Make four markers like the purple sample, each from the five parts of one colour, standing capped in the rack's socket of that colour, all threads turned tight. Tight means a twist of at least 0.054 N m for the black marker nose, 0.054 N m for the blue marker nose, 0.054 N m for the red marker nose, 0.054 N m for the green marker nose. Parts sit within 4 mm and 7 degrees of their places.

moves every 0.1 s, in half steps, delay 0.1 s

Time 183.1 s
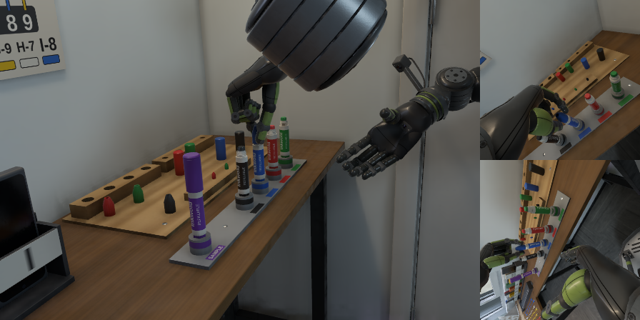C518 R548553439433492426451579537096t515488623i521606624m504606625r487607622l472604602e668527453 L503548439501600503585501447000t501462624i528440625m507455570r490459562l479460556e514502347

Lt513507500i488494500
Lt512505500i489496500
Lt508498499i494502499
Lt503491498i499509499
Lt501486497i501514497
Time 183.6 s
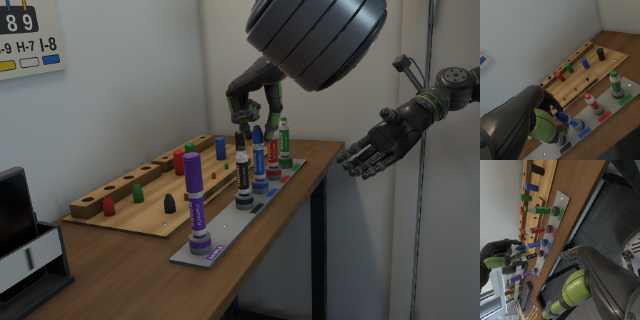C518 R548553439433492426451579537096t515488623i521606624m504606625r487607622l472604602e668527453 L504548439501600503585501447010t516469624i516433625m507455570r490459562l479460556e514502347

Lt498488497i502513497
hold
Lt497489497i502512497
Lt498488497i502512497
Li503513497
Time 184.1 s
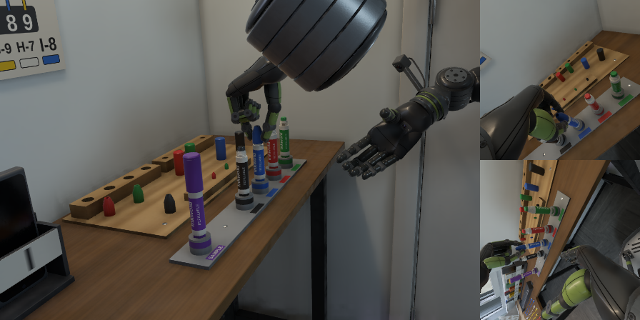C518 R548553439433492426451579537096t515488623i521606624m504606625r487607622l472604602e668527453 L504548439501600503585501447004t514465624i516437625m507455570r490459562l479460556e514502347

Lt499487497i504513496
Lt499486497
Li502513496
Lt502486497i501513496
Lt499499500i503502500
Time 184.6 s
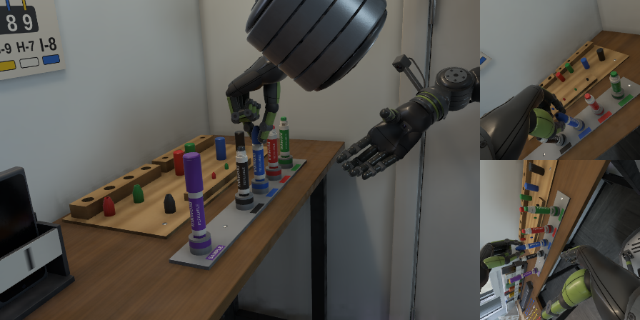C518 R548553439433493426451579537096t515488623i521606624m504606625r487607622l472604602e668527453 L504548439501600503585501447000t507463624i521439625m507455570r490459562l479460556e514502347

Lt497502500i503499500
Lt497503500i503497500
Lt499504500i500496500
Lt505505500i496495500
Lt510505500i491495500
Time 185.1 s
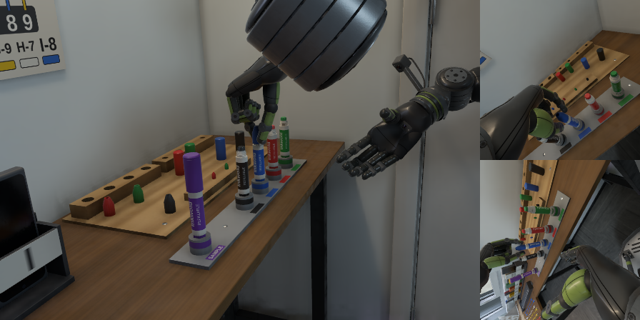C518 R548553439433493426451579537096t515488623i521606624m504606625r487607622l472604602e668527453 L503548438501600503585501447004t503465624i526437625m507455570r490459562l479460556e514502347

Lt511504500i490497500
Lt508500499i494501499
Lt504494499i498507499
Lt502487497i501513497
Lt501486497i502514497
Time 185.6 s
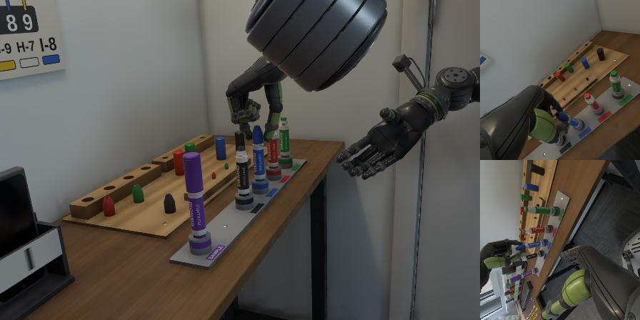C518 R548553439433492426451579537096t515488623i521606624m504606625r487607622l472604602e668527453 L504548439501600503585501447007t516467624i516435625m507455570r490459562l479460556e514502347

Lt498488497
hold
Lt498489497
Lt499489497
hold
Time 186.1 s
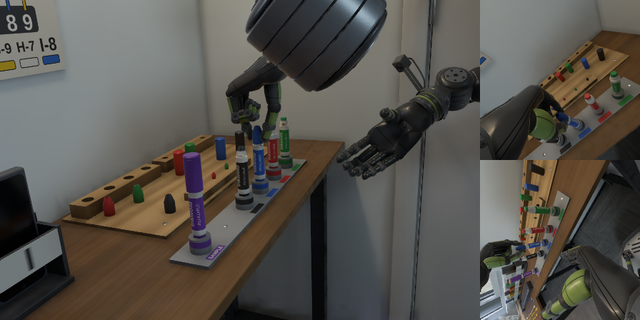C518 R548553439433493426451579537096t515488623i521606624m504606625r487607622l472604602e668527453 L504548439501600503585501447004t513465624i516437625m507455570r490459562l479460556e514502347

Li502512496
Lt500488496
hold
hold
Lt504492498i501508498
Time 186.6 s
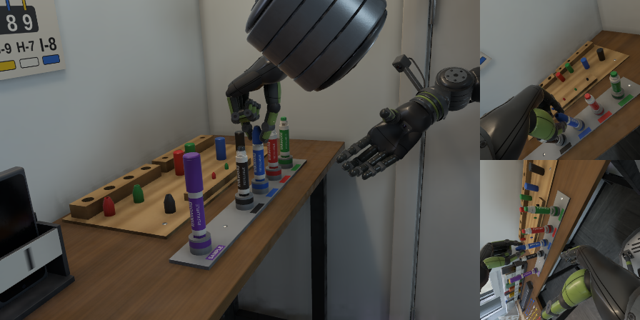C518 R548553439433493426451579537096t515488623i521606624m504606625r487607622l472604602e668527453 L504548439501600503585501447003t511464624i517437625m507455570r490459562l479460556e514502347

Lt503500499i501500499
Lt501505500i501495500
Lt501504500
Li499497500
Lt502502500i498499500
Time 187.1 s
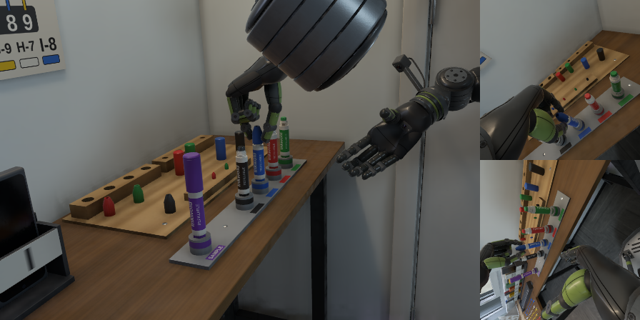C518 R548553439433493426451579537096t515488623i521606624m504606625r487607622l472604602e668527453 L503548438501600503585501447009t512468624i518434625m507455570r490459562l479460556e514502347

Lt503501500
Lt499500500i501500500
Lt500501500i499501500m500501502r500500501l500500501
Lt501502500i499502500m500501504r500501503l500500502
Lr500501503
Lt501496500i499503500r500501503l500501503
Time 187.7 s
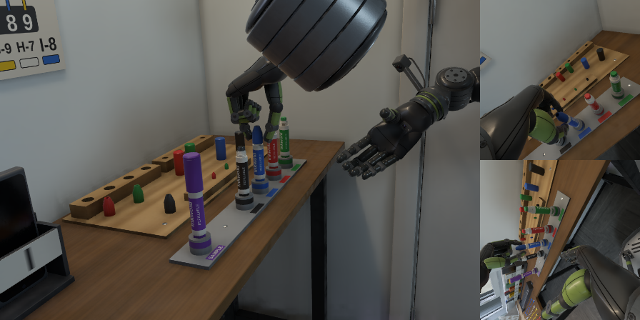C518 R548553439433492426451579537096t515488623i521606624m504606625r487607622l472604602e668527453 L504548439501600503585501447011t514471624i516434625m507457573r490459564l479460557e514502347

Lt500496500l500501502
Li500503500
Lt500497500i500503500
Lt500497500i500504500
Lt501500500i500501500
Lt501496499i501505499m500500499r500500498l500500499
Lt501491497i501509497m500500497r500500497l500500497
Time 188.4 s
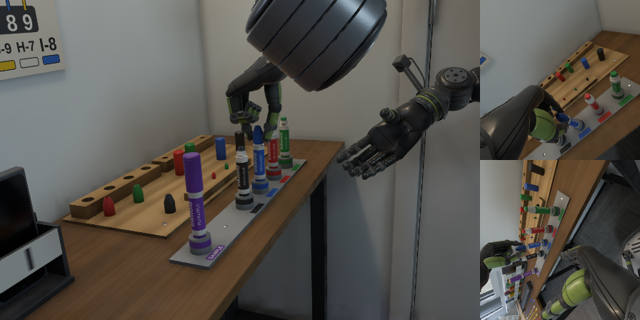C518 R548553439433493426451579537096t515488623i521606624m504606625r487607622l472604602e668527453 L504548439501600503585501447006t515467624i515437625m507456574r490460566l479461560e514502347

Ll501500497
Lt500490497i501509497m500500497r500500497
Lm500500497r500500497l501499498
Lm500500497l500500498
Lm500500497r500500497l500500498
Lt501491498m500500497l500500498
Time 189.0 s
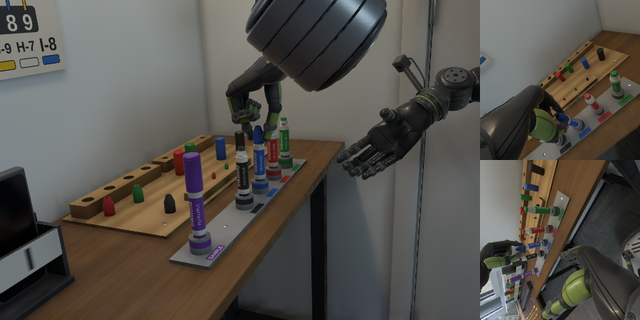C518 R548553439433492426451579537096t515488623i521606624m504606625r487607622l472604602e668527453 L504548439501600503585501447004t515466624i515438625m507456569r490460561l479460555e514502347

Lm500500497r500499497l500499498
hold
Lm500500497r500499498l500499498
hold
hold
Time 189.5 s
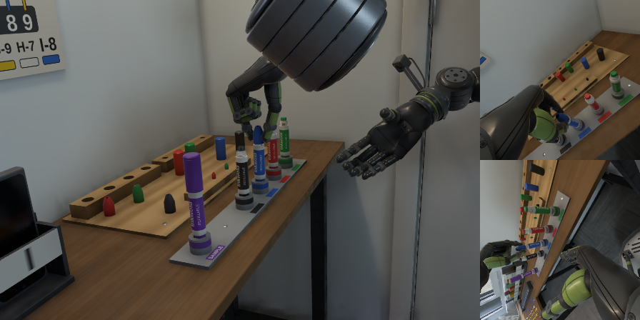C518 R548553439433492426451579537096t515488623i521606624m504606625r487607622l472604602e668527453 L504548439501600503585501447004t515466624i515438625m507456565r490459558l479459553e514502347

Lm500499499r500499499l500499499
hold
hold
Lr500499499
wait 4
L501500502
Lt502490497
hold
L502500499
hold
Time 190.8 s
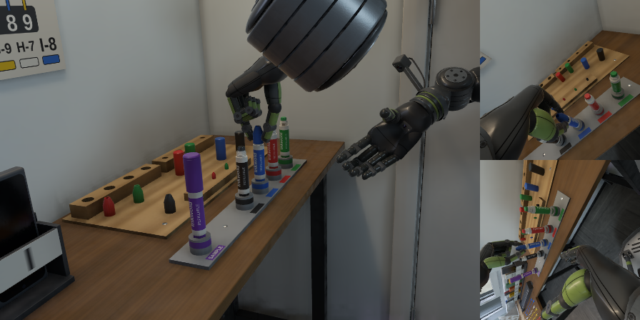C518 R548553439433493426451579537096t515488623i521606624m504606625r487607622l472604602e668527453 L503548439501600503585501447005t515466624i515438625m507455563r490457556l478458551e514502348

L501500502t501490497i502510497
L501500502t500500499i500501499m500500502r500500501l500500501
Lt500505500i500495500r500501502l500501502
Lm500500503r500501503
Lt501503500l501501502
Li499499500m500500502r500500502
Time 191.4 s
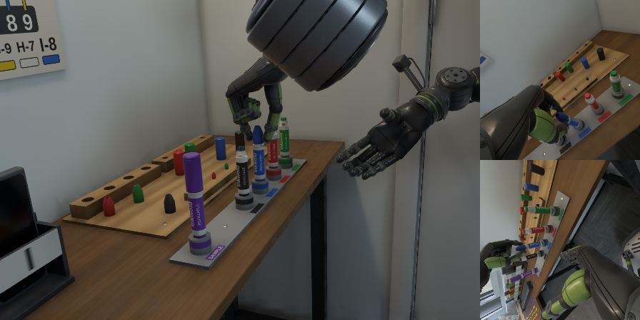C518 R548553439433493426451579537096t515488623i521606624m504606625r487607622l472604602e668527453 L503549438501600503585501447010t515469624i515434625m507455565r490458558l478459553e514502347

Lm500500502l501500502
Lt501498500i500503500r500500502
Lt501492499i501508499m500500502l500500501
Lt501487498i502513498
Lt500487497i502513497
Lt497489497i502512497l500500501
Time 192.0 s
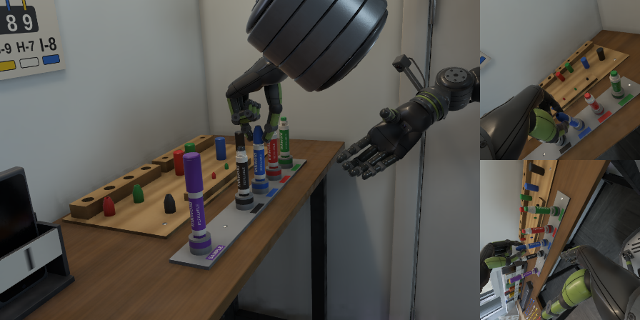C518 R548553439433492426451579537096t515488623i521606624m504606625r487607622l472604602e668527453 L503549438501600503585501447005t516466624i515437625m507455568r490458561l479459555e514502347

Lt497489497i502512496
Lt497488497i503513496m500500501r500500501
Lt498487497i504513496
Lt498486497i504513496
Lt499486497i504514496
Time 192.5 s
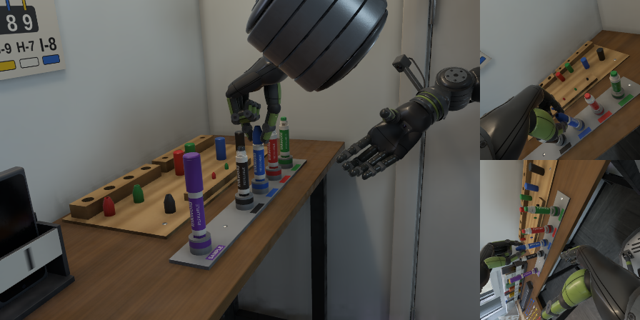C518 R548553439433493426451579537096t515488623i521606624m504606625r487607622l472604602e668527453 L503549439501600503585501447004t512465624i518438625m507455569r490459562l479459556e514502347

Lt500486497
Lt502486497i501514496
Li499513496
Lt497500500i503501500
Lt496503501i505498500
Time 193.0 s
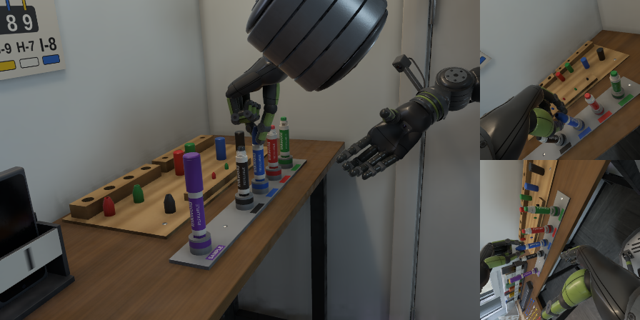C518 R548553439433493426451579537096t515488623i521606624m504606625r487607622l472604602e668527453 L503549438501600503585501447000t505460624i525442625m507455569r490458562l479459556e514502347

Lt498504500i503497499
Lt503506500i498494500
Lt510507500i491493500
Lt513507500i487494500
Lt511503500i490499500
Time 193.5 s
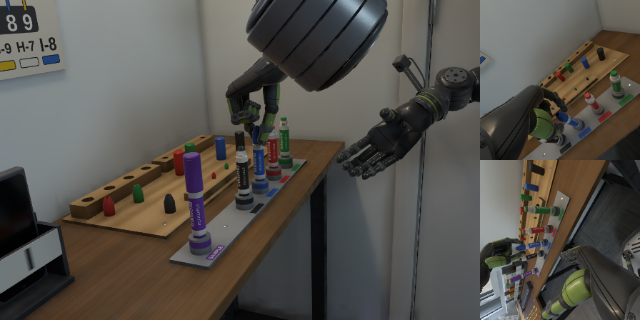C518 R548553439433492426451579537096t515488623i521606624m504606625r487607622l472604602e668527453 L503549438501600503585501447006t506467624i525436625m507455569r490458562l479459556e514502347

Lt506496499i496505499
Lt502489498i500511498
Lt501486497i502514497
Lt498488497
Li502512497
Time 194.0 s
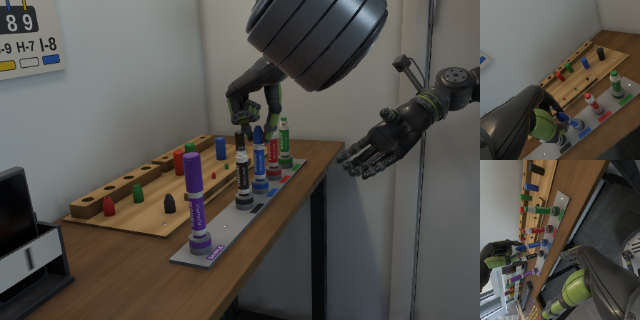C518 R548553439433492426451579537096t515488623i521606624m504606625r487607622l472604602e668527453 L503549438501600503585501447005t516466624i515437625m507455569r490458562l479459556e514502347

Lt497488496i502513496
Li503513496
Lt498487497i504513496
Lt499486497i504513496
Lt500485497i504513496
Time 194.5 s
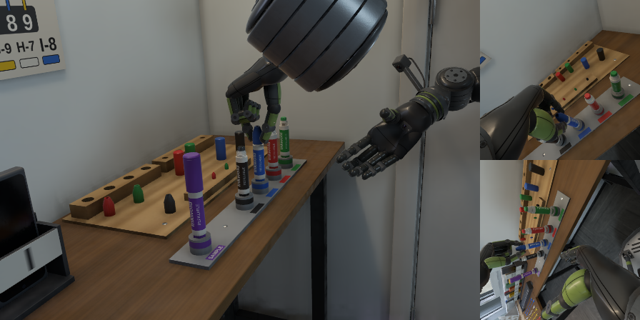C518 R548553439433493426451579537096t515488623i521606624m504606625r487607622l472604602e668527453 L503549439501600503585501447003t511465624i518438625m507455569r490458562l479459556e514502347

Li502514496
Lt503486498
Lt497499500i502502500
Lt496502500i504499500
Lt497503500i504498500
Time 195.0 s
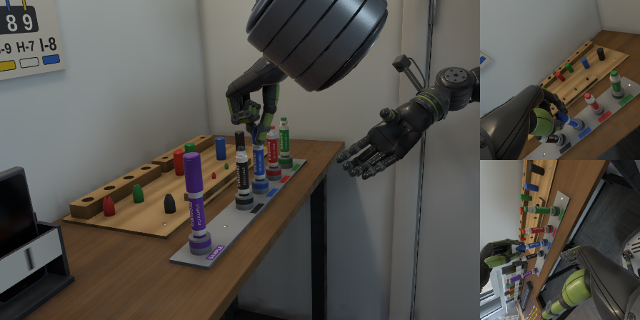C518 R548553439433493426451579537096t515488623i521606624m504606625r487607622l472604602e668527453 L503549438501600503585501447000t504460624i525441625m507455569r490458562l479459556e514502347

Lt501505500i500496499
Lt507507500i494494500
Lt512507500i488493500
Lt512505500i488496500
Lt508499499i493501499
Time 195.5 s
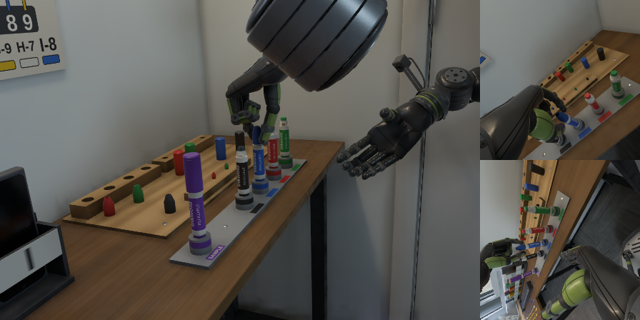C518 R548553439433492426451579537096t515488623i521606624m504606625r487607622l472604602e668527453 L503549438501600503585501447009t511469624i520434625m507455569r490458562l479459556e514502347

Lt504492498i499509498
Lt501487497i501514497
Lt498488498i502513498
Li502512497
Lt498488497
